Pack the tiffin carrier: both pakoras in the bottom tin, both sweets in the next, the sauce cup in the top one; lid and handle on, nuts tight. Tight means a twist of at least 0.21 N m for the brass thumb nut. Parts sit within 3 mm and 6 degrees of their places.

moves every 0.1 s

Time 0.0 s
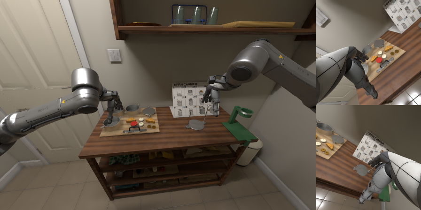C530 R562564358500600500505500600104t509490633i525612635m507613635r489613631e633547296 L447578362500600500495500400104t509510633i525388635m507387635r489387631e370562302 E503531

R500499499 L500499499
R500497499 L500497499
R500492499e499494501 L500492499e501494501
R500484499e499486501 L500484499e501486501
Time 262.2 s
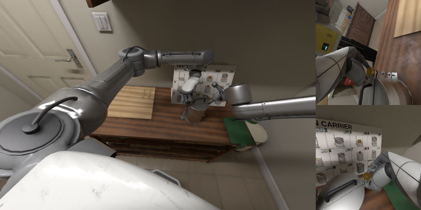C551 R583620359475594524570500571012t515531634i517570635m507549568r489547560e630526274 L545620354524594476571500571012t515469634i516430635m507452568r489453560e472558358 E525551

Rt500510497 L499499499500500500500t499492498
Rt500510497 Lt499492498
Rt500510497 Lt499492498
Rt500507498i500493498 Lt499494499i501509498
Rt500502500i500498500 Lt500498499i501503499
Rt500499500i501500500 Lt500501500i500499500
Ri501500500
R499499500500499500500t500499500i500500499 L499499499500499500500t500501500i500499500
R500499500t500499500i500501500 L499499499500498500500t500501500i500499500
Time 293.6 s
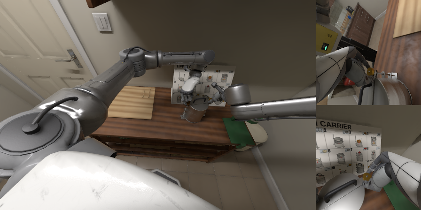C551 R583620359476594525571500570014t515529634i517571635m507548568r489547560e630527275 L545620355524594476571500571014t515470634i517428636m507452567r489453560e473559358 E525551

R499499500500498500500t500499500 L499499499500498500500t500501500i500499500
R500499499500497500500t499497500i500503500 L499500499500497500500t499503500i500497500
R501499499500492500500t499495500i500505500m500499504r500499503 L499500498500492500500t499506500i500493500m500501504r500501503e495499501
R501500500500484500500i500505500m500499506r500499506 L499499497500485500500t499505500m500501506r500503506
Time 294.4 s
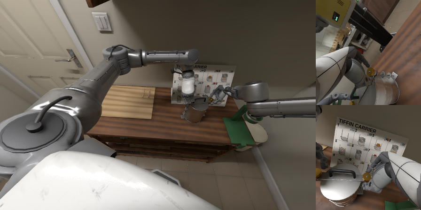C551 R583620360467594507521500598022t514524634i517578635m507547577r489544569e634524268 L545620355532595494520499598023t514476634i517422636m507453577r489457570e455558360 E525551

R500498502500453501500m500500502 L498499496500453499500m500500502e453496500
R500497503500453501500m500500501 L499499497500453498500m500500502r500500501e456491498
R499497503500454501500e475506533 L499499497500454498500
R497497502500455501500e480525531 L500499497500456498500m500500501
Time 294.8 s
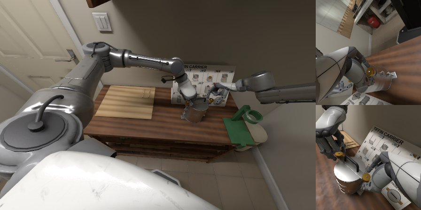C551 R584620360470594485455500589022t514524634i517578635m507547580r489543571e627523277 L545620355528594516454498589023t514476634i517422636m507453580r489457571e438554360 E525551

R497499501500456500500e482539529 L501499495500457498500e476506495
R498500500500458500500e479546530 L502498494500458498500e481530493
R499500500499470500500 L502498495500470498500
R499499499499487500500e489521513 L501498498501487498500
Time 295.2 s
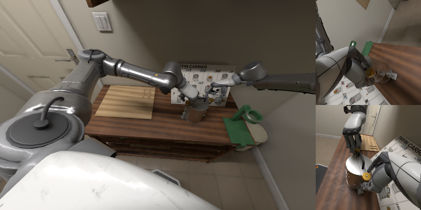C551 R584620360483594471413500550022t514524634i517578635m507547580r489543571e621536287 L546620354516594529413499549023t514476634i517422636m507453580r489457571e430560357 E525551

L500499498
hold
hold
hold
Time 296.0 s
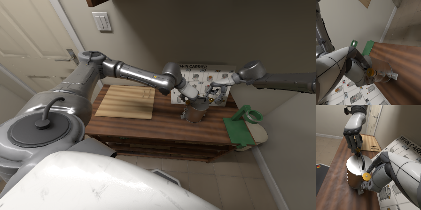C551 R583620360483594470413501549017t515527634i517574635m507547580r489543571e620538288 L546620354517594530413501549016t515472635i516427636m507453580r489457571e429562357 E525551

Rt501504500i500496500 Lt501495500i500506500
Ri500496500 Lt500497499i500503499
R500499498500501501500t500499500i500499500 L500499499500502500500t501493498i501506498m500500498r500500499
R500499499500503501500t500503499i500495499 L500499499500503500500t501489497i502510497m500500496r500500497
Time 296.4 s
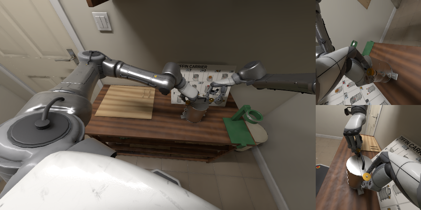C551 R583620360483594470413500550014t515528634i517571636m507547580r489543571e620538287 L546620354518594529413501550013t515471634i516430635m507453580r489457571e429561357 E525551

R500500498500508500500t500508498i501491497m500500497r500501497 L500499499500507500500t501488497i502510497
R500499498500513499500t501511498i502489497r500500497 L499499499501513500500t501489498m500500497r500500497
R501499497500521500500t500507499i501494499m500500496r500500497 L498499499501522500500t501489498m500500497r500500497
R501499497500529500500t500508498i501493498m500500497r500500497 L498499501500529500500t501489498m500500497r500500497
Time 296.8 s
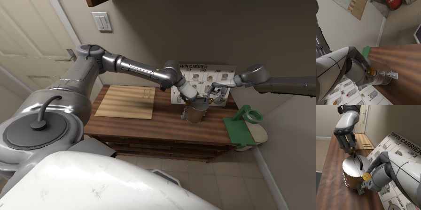C551 R583620360476594474428501569013t515529634i517569635m507547576r489544568e625535283 L546620354525594525428500570012t515469634i517430635m507453575r489456566e431556358 E525551

R502499496501533500500t500509498i500492498m500500497r500500497 L499499501500532501500t501490497m500500497r500500497
R501499496501534500500t501510497i501490497m500500497r500500497 L499499500500533501500t501490497m500500497r500499497
R501499497500534500500t500509498m500500497r500501497 L499499500500534501500t501490497i501511497m500500497r500499497
R501499497500534499500t500509498m500500497r500501497 L499499501499534500500t501490498m500500497r500499497
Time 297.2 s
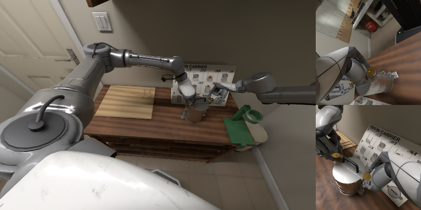C551 R583620360467594488469501595012t515530634i517568635m507547572r489544564e632528273 L545620355534593512469500595012t515469634i517430635m507453571r489456563e438555360 E525551

R500498496500534499500t500509498m500500497r500501497 L499499501499534501500
R499498496500534499500t500510498i501491498m500500497r500501498 L500499501500534501500t501490498m500499498r500499498e538507501
R499499496501534500500t500509498m500501497r500501498 L500499501501534501500
R499498497501534499500t500509498r500501499e495492504 L500499501501534501500
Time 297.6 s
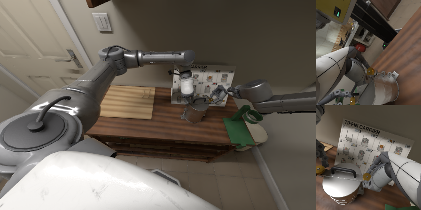C551 R583620360465594506518500598012t515530634i517568635m507548568r489546561e632521270 L546620355536593494517500598012t515469634i516430635m507452569r489455560e451559360 E525551

R499499497500534499500t501511497i502489497r500501499e496502506 L500499501501534501500t501491497m500499499r500499500
R498499497499534499500t501512497i501489497e498512507 L501499501501534501500t501490497
R497499497500534499500t501512497i501490497e499520509 L501499501501534501500t501491498
R497499496500531499500t501512497e495519513 L501499501502531502500t500491498
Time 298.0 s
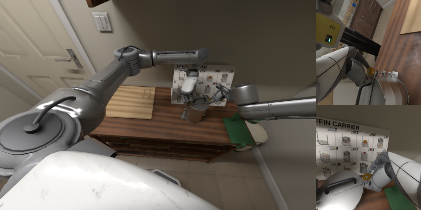C551 R583620359472594521562501579012t515530634i516568635m507548568r489546560e632524272 L546620355529593478562500579012t515468634i516430635m507451568r489454560e467559359 E525551

R497499497500520499500t501512497e495513511 L500499501502519502500t500491498
Rt501511498 L499499500501508501500t500492498
Rt501510498i502489497 Lt500492498
Rt501510498 Lt499495499i501507499
Rt500510498 Lt500498499i501504499m500501501r500500501
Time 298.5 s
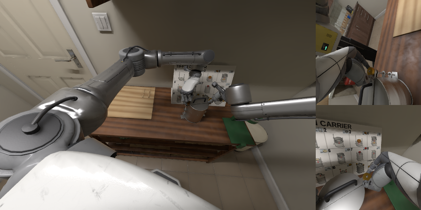C551 R583620359475594524571500571012t515531634i517569635m507548568r489546560e631527274 L546620355525594475571500571012t515469634i516430635m507451568r489454560e473558358 E525551

Rt500510498 Lt499498500i501505499m500501502r500501502
Rt500510498i501488497 Lt499498500m500501503r500501503
Rt500510497 Lt500497500
Rt500507498i501491497 Lt500498499i501504499
Rt500502499i501497499 Lt500499500i500501500m500500499r500500499
Rt500499500i501500500 Lt500501500i500499500
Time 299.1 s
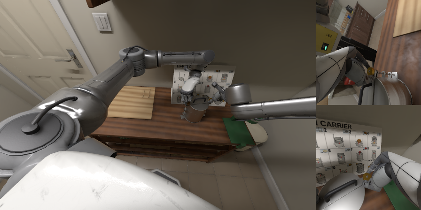C551 R583620359475594524571500571012t515530634i516569635m507548568r489546560e631527274 L546620355525594476571500571012t515469634i517429635m507452571r489455563e473558358 E525551

Ri500501500 L499499499500499500500
R499499500500499500500t500499500i500501500 Lt500501500i500499500
Rt500499500i500501500 L499499499500499500500t500502500i500499500
R500499499500497500500t499497500i500503500 L499499500500498500500t499503500i500497500
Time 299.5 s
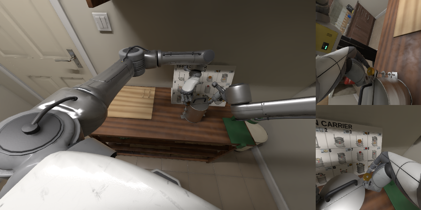C551 R583620360475594524570501571015t515529634i517571636m507548568r489546560e631527274 L546620355525594476570500571014t515470634i516428635m507452570r489455562e473558358 E525551

R500499499500492500500t499493500i500506500m500499504r500499503 L498499499500492500500t499505500i500495500m500500503r500501502
R501499500500485500500t499495500m500499507r500499506 L498499499500484500500m500500506r500501505
R501499501500469500500t500498500m499498508r500499507 L497499498500469500500m500501507r500501506e468500505
R501499502500453500500m499500507r500499506 L497499496500454499500m500500506r500501506
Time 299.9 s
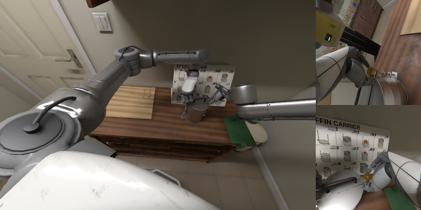C551 R583620360470594516550501587022t514523634i517577636m507547574r489545566e634527270 L546620355530594483550500587022t514475634i516423635m507453575r489456567e465558359 E525551

R500499502500446501500m499500505r500499505 L497499496500446499500t500501500m499500505e441501504
R500497503501445501500r500499504 L497499496499444499500m499500502r500500503e442497501
R499497503501444501500m500500502r500499502 L498499496499444499500m500500502e446492498
R499497503501445501500e472506536 L499499496499446498500m500500501r500500501e456484497
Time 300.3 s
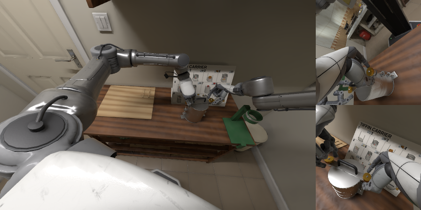C551 R583621360468594491473500596022t514524634i517578636m506547579r489544571e630522274 L546621355532594511472498596022t514476634i517422635m507453579r489456571e442556360 E525551

R499497502500452501500e478524532 L500498497500452498500e470477496
R500499500499458501500e482536528 L501498496500458498500
R500500500499465501500e483540525 L502497494499466497500e483517495
R499500499499479501500 L501498494499480497500
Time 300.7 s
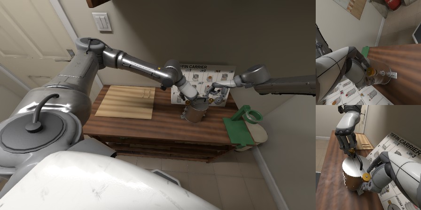C551 R583620360479594474422500562022t514524634i517578636m507547580r489543571e622532285 L546620355520594527421499562022t514476634i517422635m507453580r489456571e431552359 E525551

R499499499499492500500 L500499498500492498500
L500499498
hold
hold
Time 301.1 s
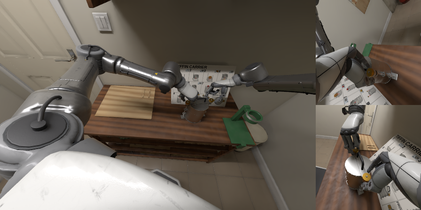C551 R583620360481594471417500556022t514524634i517578636m507547580r489543571e621534286 L546620354520594528417501556022t514476634i517422635m507453580r489456571e430556358 E525551

hold
hold
hold
R499500498500501500500t500503500i499496500 L500499499501501500500t501496500i500504500
Rt501504500i500495500 L500499499501502500500t501495500i500505500
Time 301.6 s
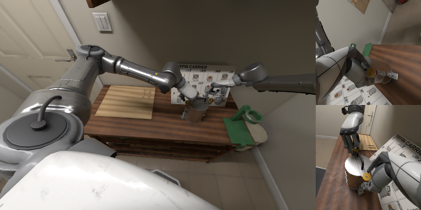C551 R583620360480594471418500557020t514525634i516576636m507546580r489543571e621535286 L546620354520594528418501557020t514474634i517424636m507453580r489456571e430556358 E525551

R500499498500501500500i500494500 Lt501495500
R500499498501501500500t501503501i500494500 L500500499500501501500t501496500i500505500
R500499498501501500500t501503501i500495500 L499500499500501501500t500501500i500505500
R500499498500501500500t501504500 L500499499500501500500t500499500i500501500
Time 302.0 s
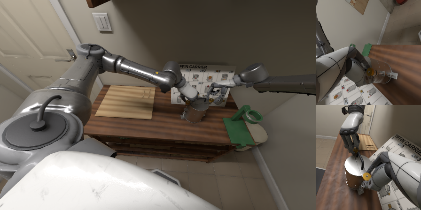C551 R583620360480594472419500558014t515529635i517571636m507547580r489543571e622534285 L546620354520594528419500558015t515472634i517429636m507453580r489456571e431555358 E525551

R500499499500502500500t500502499i500496499 L500499499500502500500t500495499i500504499m500500499r500500499
R499499499500503500500t501506498i501492498m500500499r500500499 L500499499500503500500t501490498i501508498m500500497r500500497
R500499498500507500500t500509498i501489497m500500496r500500497 L499499499500507500500t501487497i501511497
R501499498500513500500t500510498i501489497 L499499500500513500500t501488497m500500496r500500497
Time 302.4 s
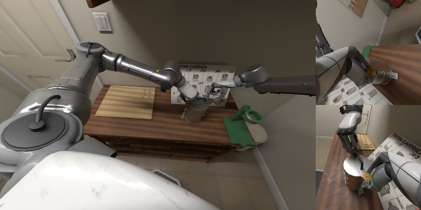C551 R583620360478594473423500564012t515530634i517569636m507547577r489544569e623533284 L546620355523594526424500565012t515469634i517430635m507453577r489456569e431554358 E525551

R501499497500523500500t501511497i501489497m500500496r500500497 L499499500501522501500t501489497i501511497m500500497r500500497
R501499497500531499500t501512497i502488496m500500497r500500497 L498499500501530501500t501490498m500500497r500500497
R501499496501534499500t501512497i502488497m500500497r500500497 L499499500500534501500t500490498m500500497r500500497
R501499496501535500500t501511497m500500497r500500497 L499499501499536500500t500490498i502511497m500500497r500499497
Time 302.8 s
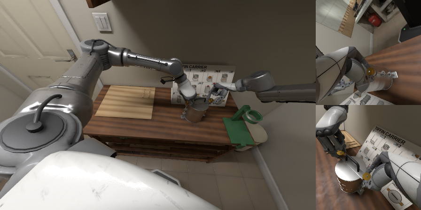C551 R583621360470594483452501588011t515530634i517569635m507547574r489544566e630527276 L546620355530594518452499588011t515469634i516430635m507453574r489456565e437552360 E525551

R501498496500535500500t500511498m500500497r500501497 L499499501499536500500t500490498i502511497m500500497r500499497
R500499496500535500500t500511497m500500497r500501497 L499499501500535501500t500490498m500500497r500499497
R499499496501535499500t500511497m500500497r500501497 L499499501500535502500t500490497m500500497
R499499496500535499500t501510498i501490497m500501497r500501498 L499499501500535502500t500490497m500499497r500499498e543503500
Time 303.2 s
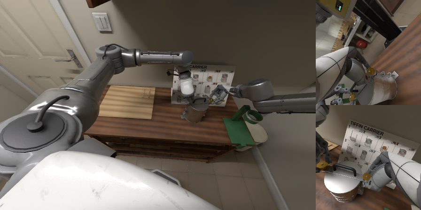C551 R584620360466594503508500600011t515530634i517569636m507547570r489545562e633523270 L545620355535594497509500600011t515469634i517430635m507453569r489455562e449557360 E525551

R498499496500535500500t501509498 L500499502500535501500t500490497
R498499497500535500500t501509498i501491497m500501499r500502499e496504507 L500499502501535501500t500490498m500499499r500499499
R497499497500535499500t501509498m500501499e499517508 L500499502501536501500t500490498
R497499496500533498500t501509498e497519511 L501499501502533501500t500490498
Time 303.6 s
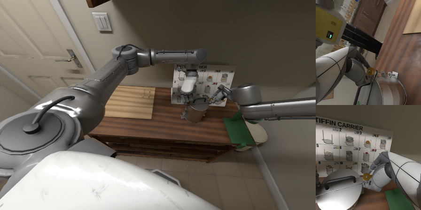C551 R584620359471594519556500583012t515530634i517569635m507548568r489547560e633524271 L546620355530593480556500583012t515469634i517430635m507452568r489454560e465557359 E525551

R498499497500521499500t501512497i501490497e495513511 L500499500501521502500t500490497
R498499499500508499500t501512497i501489497 L499499500t500491498
R498499499t501510498i501490498 Lt499493498i501510497
Rt500506499i501494499m500500501 L498499500501500500500t499496499i501506498
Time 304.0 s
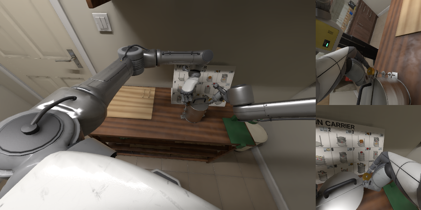C551 R584621359474594523566500575012t515530634i516569636m507549567r489547560e632527273 L546620355526594477566500575012t515469634i516430635m507452568r489454560e472557358 E525551

Rt500505499i501495499m500500502r500499502 Lt499497499i501505499m500500502r500500501
Rt500504499m500499503r500499503 L499499500t499497499m500500503r500501502
Rt500504499m500499504r500498503 Lt499496499r500501503
Rt500504499r500499502 Lt499497499m500501502
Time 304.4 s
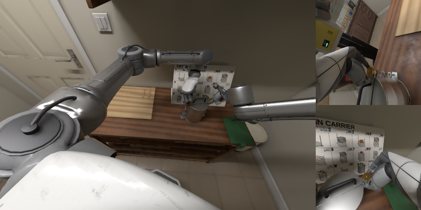C551 R584621359474594523566500576012t515530634i517569636m507547571r489545563e632527273 L546620355526594477566500575012t515469634i517429636m507452571r489455563e472557358 E525551

Rt500503499i500496499 Lt499498500i501505499m500500501
Rt500501500i500499500m500500499r500501500 Lt499499500i500502500m500500499r500500499
Rt500499500i500501500m500500498r500501499 Lt500501500i500499500
L499499499501499500500
Rt500499500i500501500 Lt500501500i500499500
R499499500500499500500t500499500i500501500 L499499499500499500500t500501500i500499500
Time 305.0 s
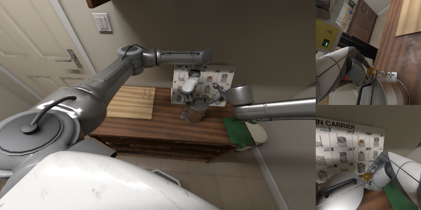C551 R583621359474594522565500576015t515528634i517571636m507547570r489546563e632527273 L546620355526594478565499576014t515470634i517427636m507452570r489455562e471557358 E525551

R499499500500497500500t500497500i500503500 L499499499500497500500t499503500i500497500
R500499500500492500500t499494500i500507500m500500502r500499502 L499499498500492500500t499505500i500495500m500500502r500501502
R501499500500484500500t499495500m500500505r500498505 L498499497500485500500t499505500m500500506r500501505
R501499501500469500500t500498500m500500507r500498506 L497499497500470499500m500501508r500501506e469501505
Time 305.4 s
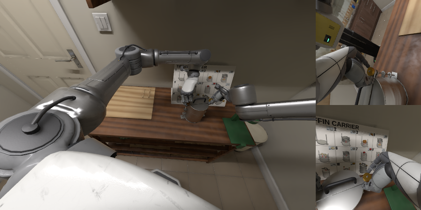C551 R583621359472594519555500583022t514524634i517577636m507547572r489545565e633527271 L546620355528594482556500583021t514475634i517423636m507452572r489456564e468557359 E525551

R501499502500456501500m500500507r500499505 L497499497500456499500m500500506r500501506
R500498503500449501500m500500505r500500503 L497499497499449499500m500500504e447497504
R500497503501448501500r500500502 L498499496499447499500r500500503
R499496503501447501500m500500502e477494528 L499498497500447499500m500500502
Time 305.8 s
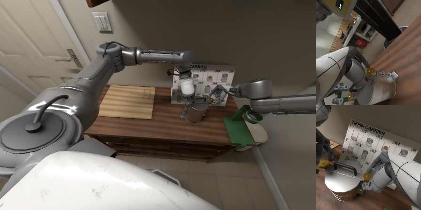C551 R583620360467594496490500600023t514524634i517578636m507547579r489544570e632523271 L546620355533594504490499600023t514476634i517422636m507453579r489457570e447554361 E525551

R499496503500448501500e474506534 L500498497500448498500
R499498502500454500500r500500501e477521533 L500498496500453498500
R499499501500459501500e482534528 L501498495500460497500e478497497
R499499500499466501500e484537524 L502498494500468497500e482522496
